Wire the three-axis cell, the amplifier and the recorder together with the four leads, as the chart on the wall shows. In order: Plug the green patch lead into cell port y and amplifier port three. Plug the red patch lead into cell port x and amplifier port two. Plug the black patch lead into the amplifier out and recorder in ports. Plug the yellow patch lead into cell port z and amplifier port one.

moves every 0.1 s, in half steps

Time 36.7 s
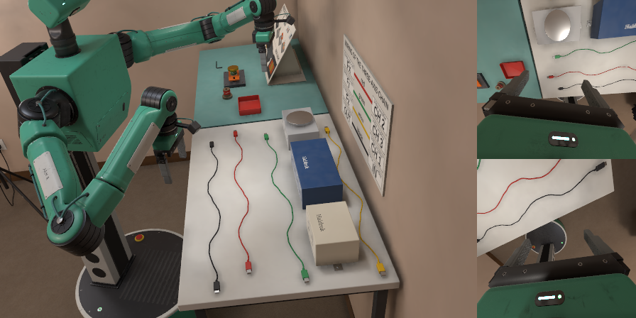C536 R436681495500600500478500403110e389665425 L509666623500600500478500403110e454649688

R498498500 L498498500
B502497502
B508489508
B516479517
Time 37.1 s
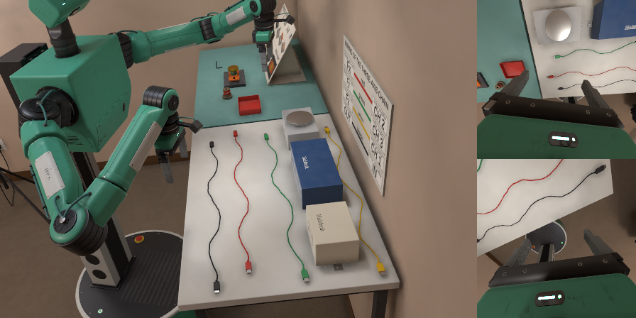C536 R438681494500600500479500402110e391665424 L509665624500600500479500402110e454649687

B523469525
B529461531
B534455535
B538451539
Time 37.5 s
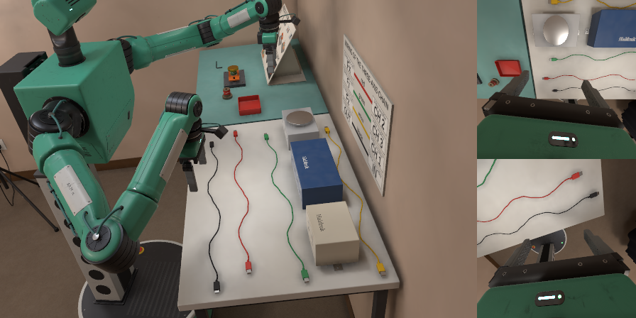C536 R455681483500600500489500401110e413665411 L513665618500600500489500401110e452649678

B539450541
B538451540
B535454536
B531459532
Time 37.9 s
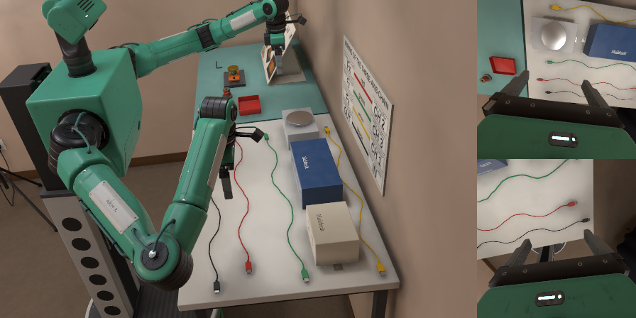C536 R477681474500600500500500400110e443665397 L519666615500600500500500400110e451649667

B525466527
B518476519
B510486511
hold
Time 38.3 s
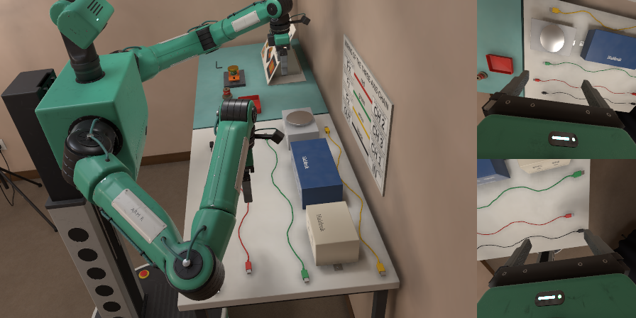C536 R486682470500600500505500400110e460665391 L521666613500600500505500400110e450649661

hold
hold
hold
R502502496
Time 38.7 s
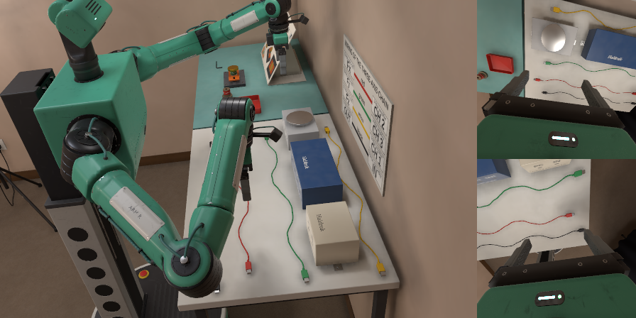C536 R486681471500600500505500400110e460665391 L521666614500600500505500400110e450649661

hold
hold
hold
hold
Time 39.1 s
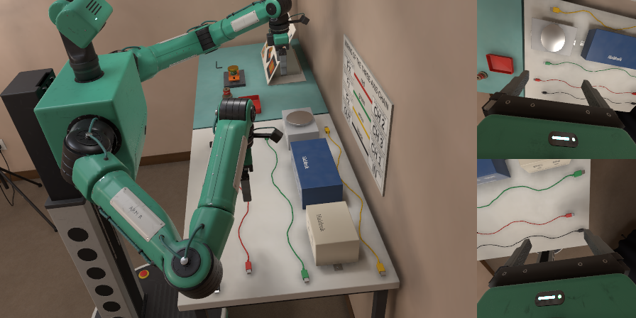C536 R486681471500600500505500400110e460665390 L521665614500600500505500400110e451649661

hold
E506496
E522485
E538474
E542472
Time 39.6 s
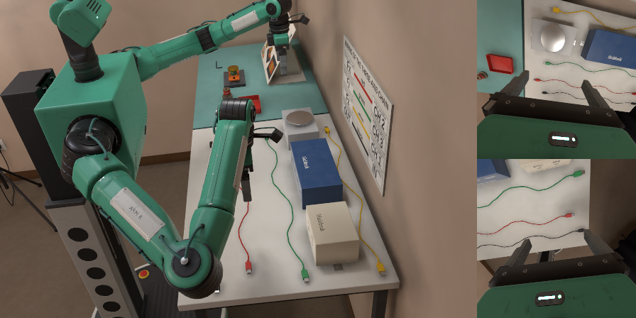C536 R486681471500600500505500400110e460665390 L521666613500600500505500400110e450649661

hold
hold
hold
hold
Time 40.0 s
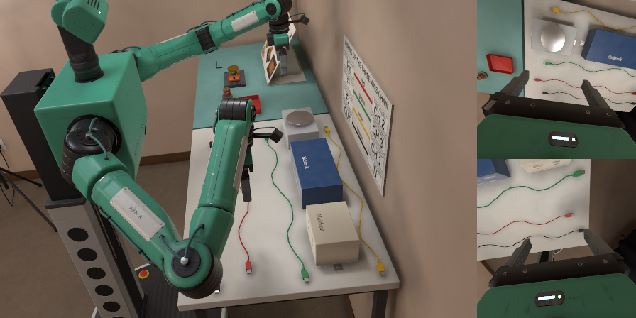C536 R486681471500600500505500400110e460665390 L521666614500600500505500400110e450649661

hold
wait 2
R498502498500502500491e498494498 L496504499500496500500
R503506495500504500483e494488491 L494510501500492500495e496494507
R510512490500510498500e489482483 L487524503500482500500e483490515
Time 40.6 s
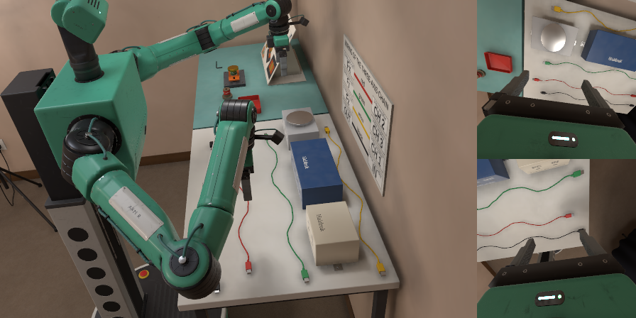C536 R486683470500600500503500400093e459664389 L520667614500600500509500400110e450649662

R517520485502518498491e484478478 L480534506500472500485e474490519
R524528481502526498500e479478473 L478540508500464500500e471486521
R527532477502530498491e478482477 L482538508500462500474e476492519
R527532477503530496500e481492482 L482538507500462500500e480504510
